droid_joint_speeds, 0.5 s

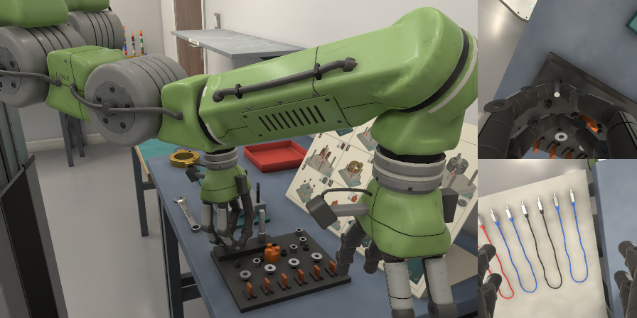R joints 35 5 62 40 128 137 3, 480 -479 170, 0 0 -100, 0 100 0, 126, tips 18 -74 147, 18 74 147, -18 74 147, -18 -74 147. L joints -52 9 7 92 137 123 51, 358 -148 51, 9 -10 -99, 74 67 0, 2, tips 18 8 146, 18 -10 146, -18 -5 145, -18 5 145. Torso joints 838. Base. Camera 283 -794 481, 13 92 -38, 99 -14 -1

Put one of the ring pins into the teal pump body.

[0.00, 0.00, 0.00, 0.00, 0.00, 0.00, 0.00, 0.00, 0.000, 0.000, 0.000, 0.000, 0.000, 0.000, 0.000, 0.000, 0.000, 0.000, 0.000, 0.000, -0.01, -0.01, 0.06, 0.03, -0.08, 0.13, -0.08, 1.00, 0.000, 0.000, 0.000, 0.000, 0.000, 0.000, 0.000, 0.000, 0.000, 0.000, 0.000, 0.000, 0.000, 0.000, 0.000, 0.000]
